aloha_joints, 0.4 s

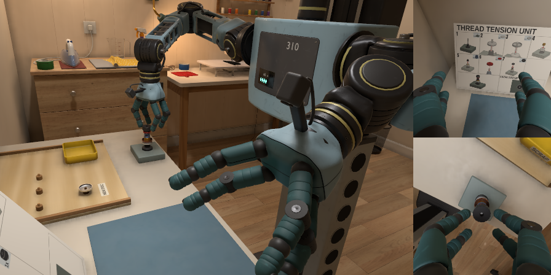R joints -24 105 13 134 -88 73 -72, 342 -302 103, 0 0 -100, 50 -87 0, 36, tips 19 -26 131, 19 26 131, -19 25 131, -19 -25 131. L joints 88 104 -88 143 -144 51 -24, 479 360 250, 88 9 -47, 11 -99 0, 112, tips 19 66 131, 19 -66 131, -19 -66 131, -19 66 131. Torso joints 627. Base. Camera 603 543 428, -44 -81 -38, -89 46 6
[1.528, 1.821, -1.537, 2.500, -2.505, 0.888, -0.422, 1.00, 0.019, 0.066, 0.131, 0.019, -0.066, 0.131, -0.019, -0.066, 0.131, -0.019, 0.066, 0.131, -0.413, 1.827, 0.227, 2.336, -1.534, 1.269, -1.251, 0.32, 0.019, -0.026, 0.131, 0.019, 0.026, 0.131, -0.019, 0.025, 0.131, -0.019, -0.025, 0.131, 0.627, 0.000, 0.000, 0.000]

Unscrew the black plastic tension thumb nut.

[1.529, 1.820, -1.536, 2.500, -2.504, 0.888, -0.423, 1.00, 0.019, 0.066, 0.131, 0.019, -0.066, 0.131, -0.019, -0.066, 0.131, -0.019, 0.066, 0.131, -0.481, 1.938, 0.283, 2.352, -1.486, 1.187, -0.186, 0.31, 0.019, -0.025, 0.131, 0.019, 0.026, 0.131, -0.019, 0.026, 0.131, -0.019, -0.026, 0.131, 0.627, 0.000, 0.000, 0.000]
